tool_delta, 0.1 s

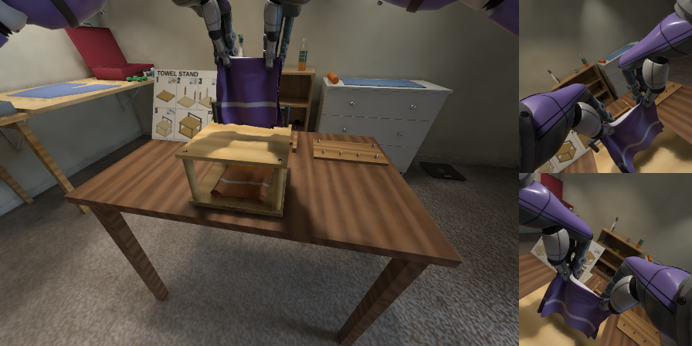R 18 31 446, -15 97 18, -2 -19 98, 0, tips 12 37 125, 17 51 126, 4 52 126, -12 47 122. L -67 29 461, 21 97 12, -36 19 -91, 0, tips 16 -39 126, 26 -51 126, 4 -51 126, -12 -47 122. Base. Head 0 35. Camera 364, 0 57 82, 100 0 0

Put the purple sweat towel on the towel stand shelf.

R500500500500500500501t505523491i502486494m500494497r500500500 L500500500t501475490i494514494m500507496r500500500 B503516492 E501500
